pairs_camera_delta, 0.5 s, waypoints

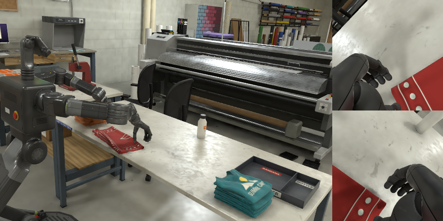R -154 175 1762, -12 96 26, 80 -7 60, 54, tips 15 12 125, 21 81 125, 4 82 125, -13 82 122, -28 84 109. L -372 74 2021, -11 96 26, -73 10 -67, 44, tips 15 -17 124, 21 -76 126, 4 -77 125, -13 -76 121, -28 -78 109. Base. Camera 778, 6 -95 -31

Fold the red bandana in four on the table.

R: position x=-5 y=+15 z=+5 rotation rx=+0.4 ry=+1.7 rz=+0.4 grip=-18 thumb thumb_x=+0 thumb_y=+11 thumb_z=-1 index index_x=+0 index_y=-9 index_z=+0 middle middle_x=+0 middle_y=-8 middle_z=+0 ring ring_x=+1 ring_y=-8 ring_z=+0 little little_x=+0 little_y=-8 little_z=+0 | L: position x=+1 y=+15 z=+5 rotation rx=+0.1 ry=-0.1 rz=-0.2 grip=-21 thumb thumb_x=+1 thumb_y=-18 thumb_z=-3 index index_x=+0 index_y=+9 index_z=-2 middle middle_x=+0 middle_y=+5 middle_z=-1 ring ring_x=+0 ring_y=+2 ring_z=+0 little little_x=+1 little_y=+2 little_z=+0 | base forward=+1 left=+0 turn_left=+0.0
